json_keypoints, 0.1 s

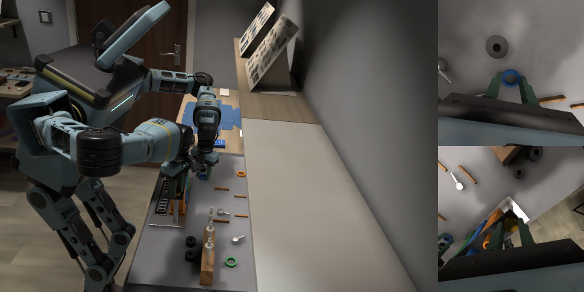R 412 -162 154, -1 0 -100, -30 -95 0, 29. L 432 155 24, 0 -1 -100, 97 -26 0, 37. Base. Camera 692 -1065 831, -15 87 -47, 97 21 8
{"right": {"points": [412.9, -161.9, 273.5, 419.5, -138.3, 153.5, 404.8, -184.9, 153.5]}, "left": {"points": [432.4, 156.6, 144.0, 459.7, 148.1, 24.0, 405.0, 162.7, 23.9]}, "base": [0.0, 0.0, 0.000]}

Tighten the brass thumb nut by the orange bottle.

{"right": {"points": [415.0, -161.5, 274.5, 419.9, -152.3, 154.5, 410.7, -171.0, 154.5]}, "left": {"points": [432.9, 156.7, 143.5, 455.3, 149.5, 23.5, 409.8, 161.6, 23.5]}, "base": [-0.2, -0.2, 0.000]}
